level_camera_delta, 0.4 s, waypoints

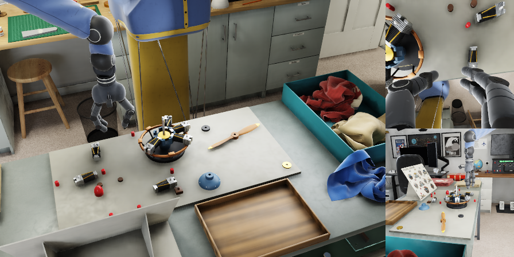R -294 889 1159, 0 100 2, -99 0 -14, 50, tips 0 -37 176, 15 36 178, -15 35 178. Base. Camera 1014, -1 62 78, 100 1 0

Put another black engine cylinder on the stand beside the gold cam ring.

R424547473498491500499t500500500i500500500m500500500 B500500500
